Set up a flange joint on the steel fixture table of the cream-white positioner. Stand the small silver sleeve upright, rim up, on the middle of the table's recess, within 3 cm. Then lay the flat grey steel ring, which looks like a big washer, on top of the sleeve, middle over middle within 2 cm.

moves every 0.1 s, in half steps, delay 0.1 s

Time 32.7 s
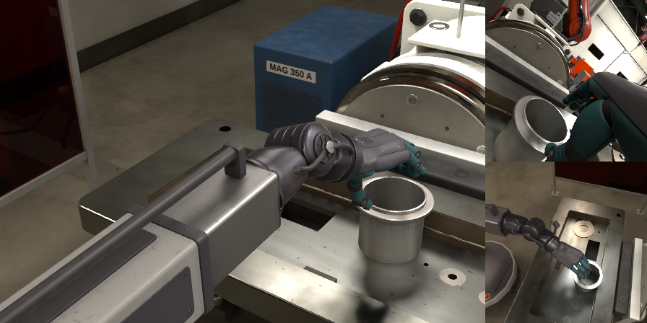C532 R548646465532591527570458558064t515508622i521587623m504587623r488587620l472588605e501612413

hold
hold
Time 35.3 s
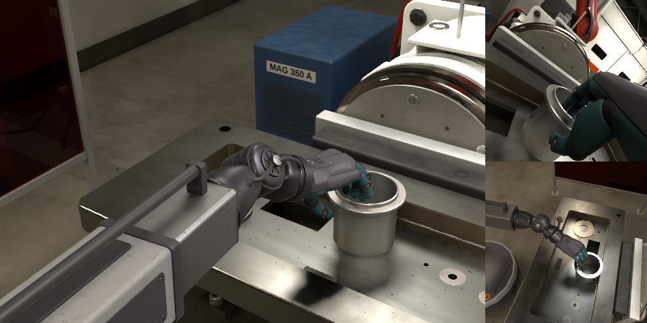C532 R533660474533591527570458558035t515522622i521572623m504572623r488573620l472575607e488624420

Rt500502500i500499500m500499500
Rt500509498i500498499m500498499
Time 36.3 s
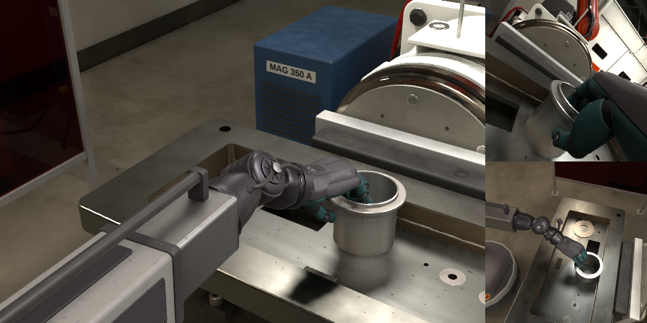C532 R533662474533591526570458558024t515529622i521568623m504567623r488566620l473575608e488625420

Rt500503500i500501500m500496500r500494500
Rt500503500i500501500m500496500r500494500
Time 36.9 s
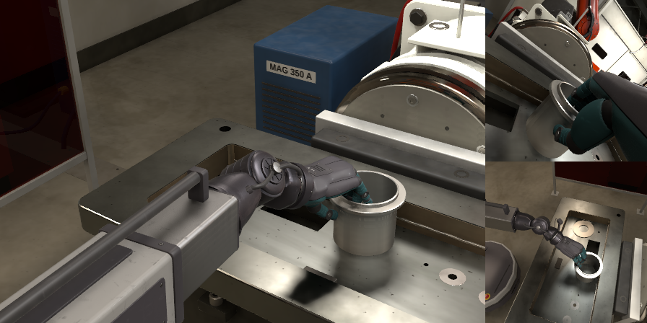C532 R533662474533591526570458558015t515534622i521568623m504559623r488556620l473575608e488625420

Rt500503500m500496500r500499499
Rt500503500m500496500
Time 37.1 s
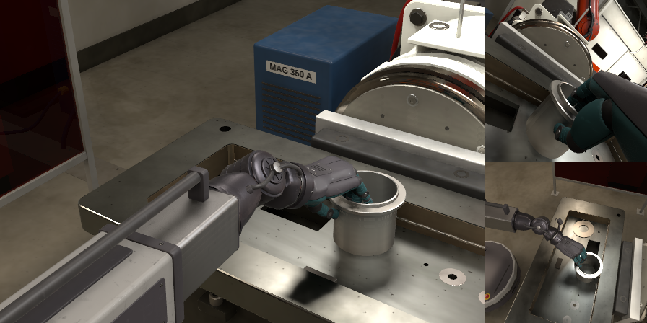C532 R533662474533591526570458558011t515536622i521568623m504556623r487555620l472575608e488625420

Rt500503500m500496500
Rt501510496i500493499m500498499r500501499
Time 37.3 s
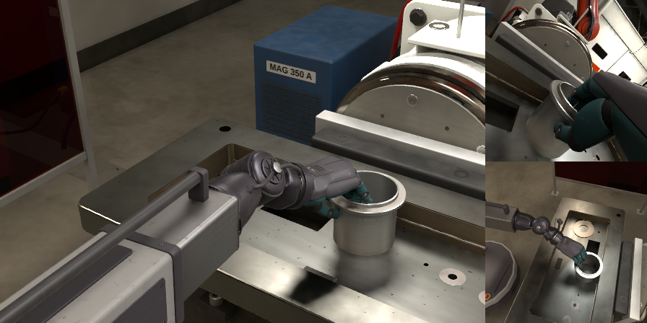C532 R533662474533591526570458558009t515537622i521568623m504554623r487555620l472575608e488625420

Rt503522489i499486497m500496497l500499500
Rt504531481i499481495m501493495r500500499l500498500
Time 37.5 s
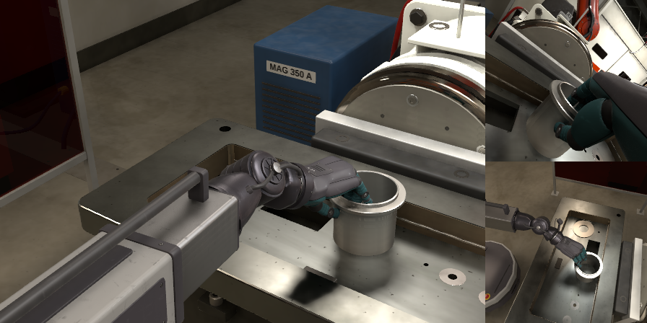C532 R533662474533591526570458558006t516539621i521566623m504553622r487556619l472575608e488625420

Rt502522488i499488497m500494497r501497499
R502492501t502523488i500488497m500493497l500496500
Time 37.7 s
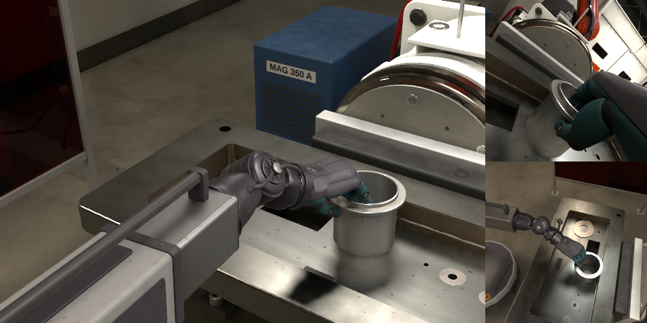C532 R533662474532591526570459558002t516541620i520564622m505553622r487556619l473575608e488625420

R500480500t502521489i500490497m500494497l500495500
R501470498
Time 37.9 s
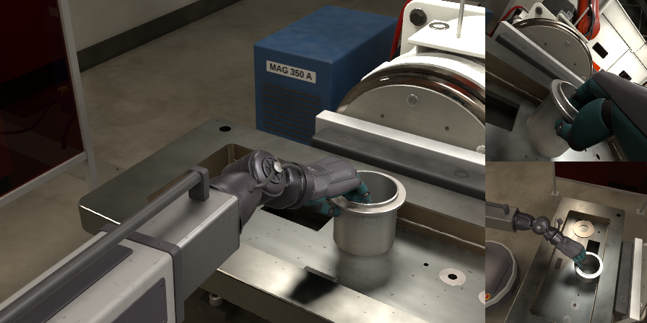C532 R533662474532591526571459558002t516540621i520563622m504552622r488556619l473574608e488624420

R500464497t502525487i500488497m501494497l500496500
R500466497503500497500t501529484i500487497m501494497r500497499
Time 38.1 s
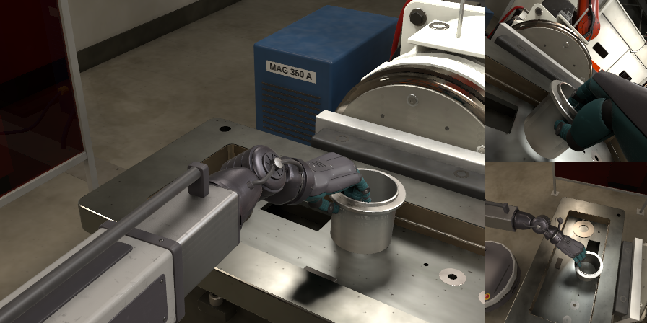C532 R533660474532591526571459558003t518539621i520563622m504552621r488555619l473571607e488622420

Rt501530483i500486496m501493497l499498500
R500488497t501531482r500497499
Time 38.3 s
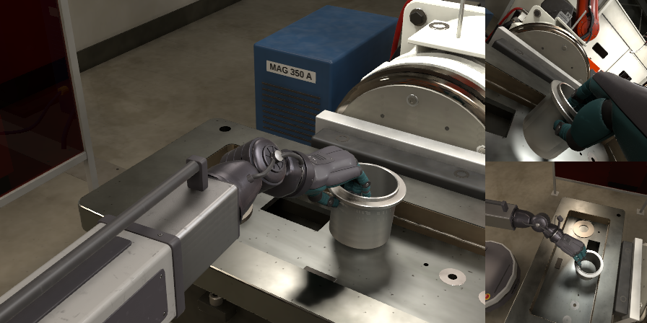C532 R533656474532591526571459558003t518539621i520563622m505551621r488555619l473570608e488620420

Rm500493496
hold
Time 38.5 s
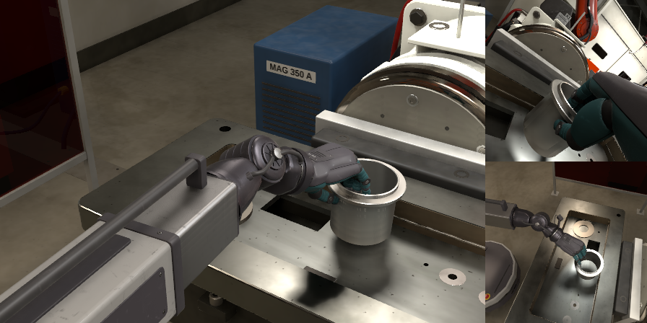C532 R533656474532591526571459558002t518540621i520562622m505551622r488555619l473569607e488620420

Rt500530483r500497499l500498500
hold
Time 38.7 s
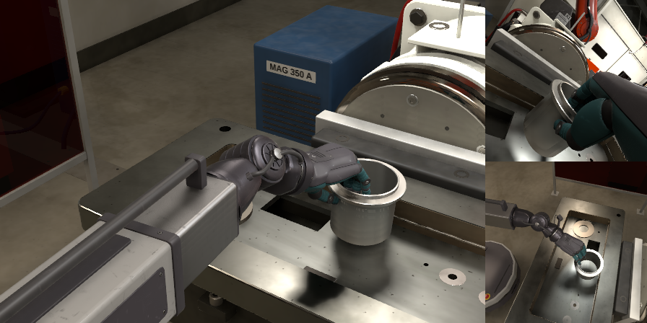C532 R533656474532591526571459558001t518540621i520562622m505551622r488555619l473569607e488620420

R501492498
R500492497501500496500
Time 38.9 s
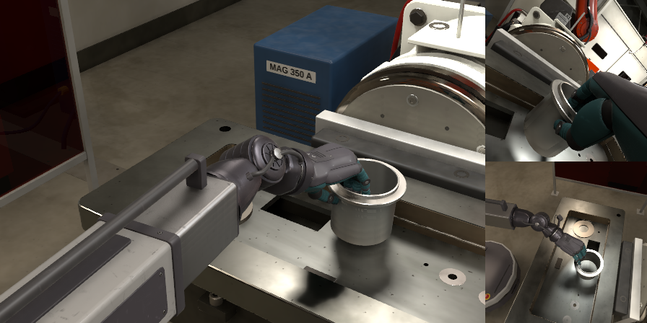C532 R533656474532591526571459558001t518540621i520562622m505551622r488554619l473569607e488620420

hold
R500494497503500497500t499529483r501496498
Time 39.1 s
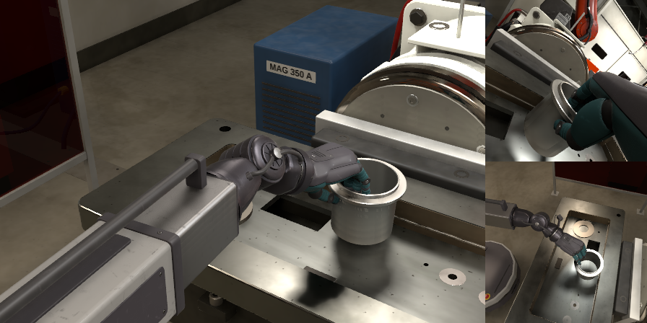C532 R533656474532591526570458558001t518540621i520561622m505551622r488554619l473569607e488620420

hold
R498492496
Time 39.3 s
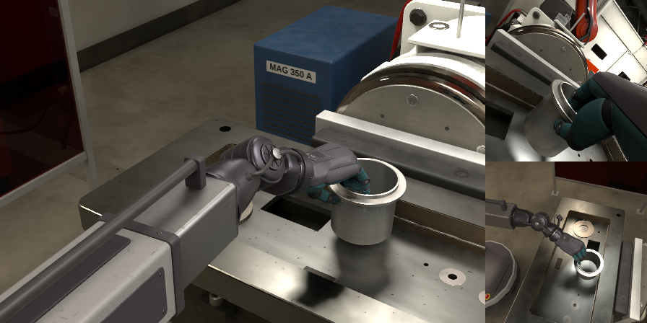C532 R533656474532591527570458557001t518540621i520561622m505551622r488554619l473569607e488620419

R484484492
R464480484t498529483r500498499
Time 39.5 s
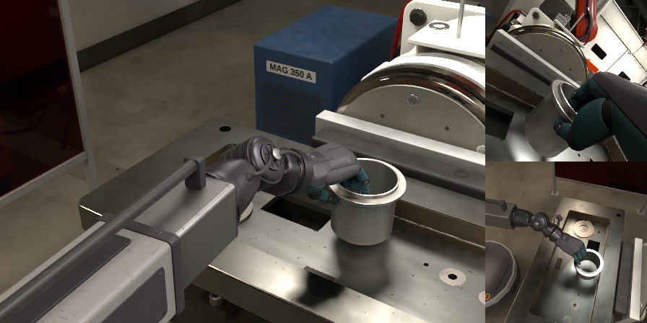C532 R532655473532591527570458557001t518540621i520561622m505551621r488554619l473568607e487619419

R442484476
R430494471
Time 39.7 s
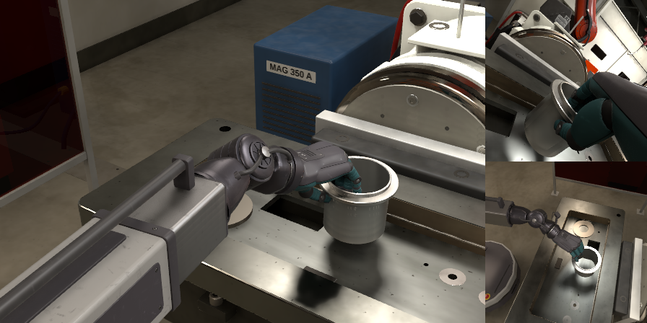C532 R526654471532591527570458557001t517540621i520561622m505551622r488554619l473568607e482618416

R442504476
R463512485
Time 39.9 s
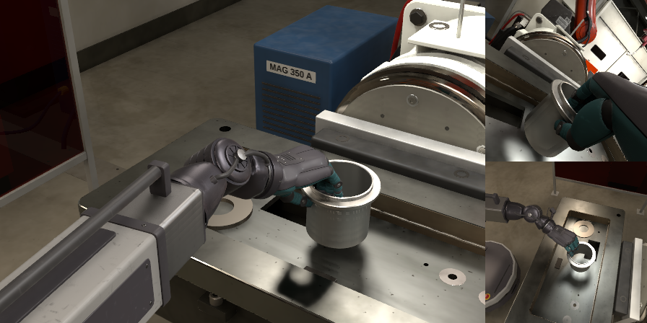C532 R521654469533591527570458557001t517540621i520561622m505551622r488554619l473569607e478618415

R481518492
R491520495
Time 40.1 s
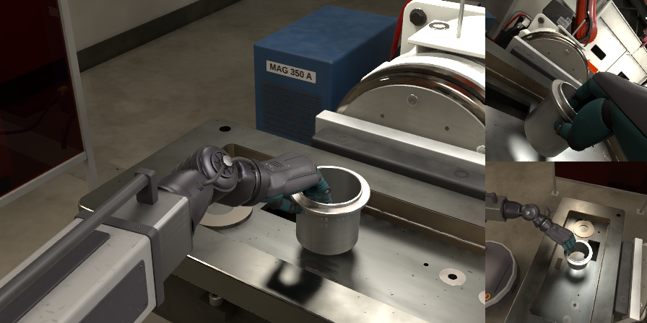C532 R517657468533591527570458557001t517540621i520561622m505551622r488554619l473569607e474621412

R497520497
R500518497
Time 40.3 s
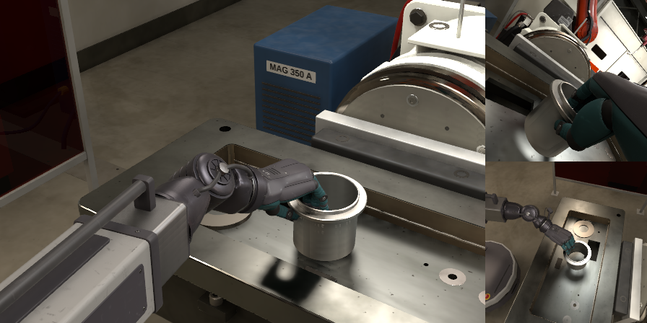C532 R517659468532591527570458557001t517540621i520561622m505551622r488554619l473569607e473622412

R500508497
Rt497528484i501488497m500494497r500497499
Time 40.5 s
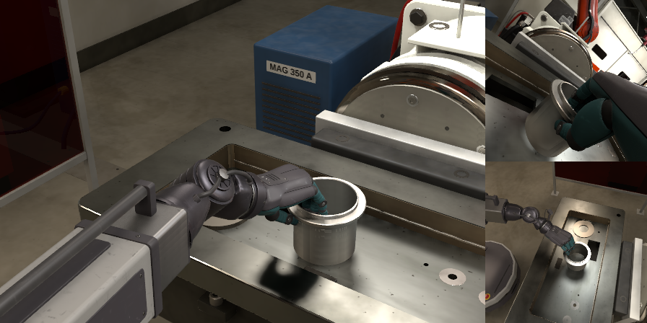C532 R517661468533591527570458557001t517541621i520561622m505551622r488554619l473569607e473624412

R501498498
hold
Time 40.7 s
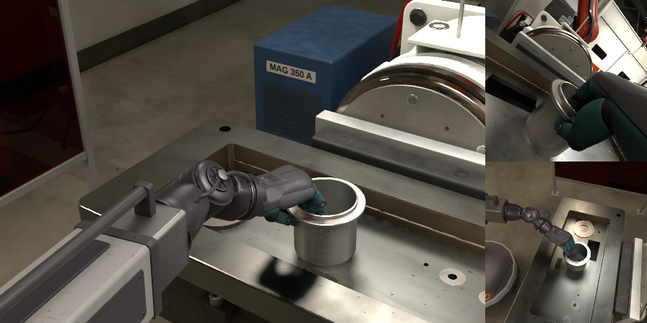C532 R516661468533591527570458557001t516540621i521562622m505552622r488554619l473569607e473624412

R501494498
hold
hold
